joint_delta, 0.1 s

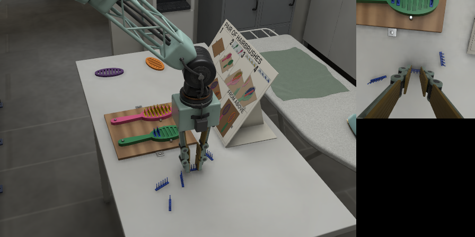R joints 11 52 81 0 47 -99, 925 -178 912, 0 0 -100, 100 -4 0, 25. Torso joints 153. Base. Camera 577 -1039 1779, 26 76 -60, 95 -32 1

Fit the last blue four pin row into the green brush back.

R500492498500511500475 B500500500
